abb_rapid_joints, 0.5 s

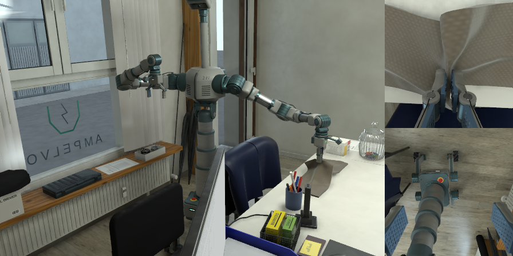R joints 94 36 -61 119 -72 115 -93, 360 -129 1174, 0 0 -100, 0 -100 0, 96. L joints 146 130 -121 75 55 -96 35, 122 765 843, -1 0 -100, 99 -14 -1, 4. Torso joints 391. Base. Camera 1949 1033 1539, -83 -48 -27, -49 87 -4
T_ROB_R: MoveAbsJ [94.3,36.2,-60.9,118.9,-71.8,115.3,-92.6], vmax, fine, tool0;
T_ROB_R: g_MoveTo 96.0;
T_ROB_L: MoveAbsJ [146.5,129.6,-120.7,75.1,54.7,-96.3,34.9], vmax, fine, tool0;
T_ROB_L: g_MoveTo 4.5;
Set_torso [391.3];
Set_base [0.0,0.0,0.0];

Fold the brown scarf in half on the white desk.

T_ROB_R: MoveAbsJ [94.4,36.2,-60.9,118.9,-71.7,115.3,-92.6], vmax, fine, tool0;
T_ROB_L: MoveAbsJ [137.1,119.8,-116.3,79.1,66.2,-100.4,44.4], vmax, fine, tool0;
T_ROB_L: g_MoveTo 0.0;
Set_base [0.0,0.2,0.0];
